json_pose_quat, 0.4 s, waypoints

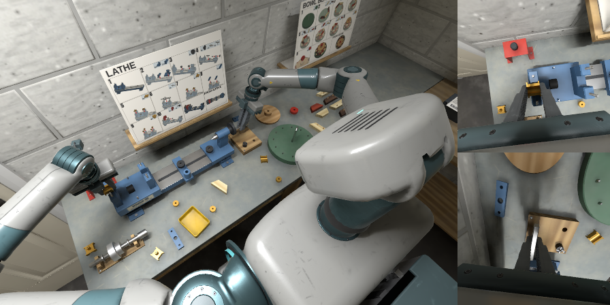R 635 -268 69, 0 26 -97, -100 -1 0, 12. L 588 350 180, 26 -1 -97, 0 -100 1, 31. Base. Camera 49 220 926, 47 -34 -82, -57 -82 1
{"right": {"position": [0.635, -0.268, 0.069], "rotation": [0.091, -0.703, 0.699, 0.093], "gripper": 0.012}, "left": {"position": [0.588, 0.350, 0.180], "rotation": [0.003, 0.991, 0.000, 0.131], "gripper": 0.031}, "base": [0.000, 0.000, 0.000]}

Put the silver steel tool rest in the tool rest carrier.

{"right": {"position": [0.636, -0.268, 0.076], "rotation": [0.093, -0.703, 0.699, 0.092], "gripper": 0.000}, "left": {"gripper": 0.000}}
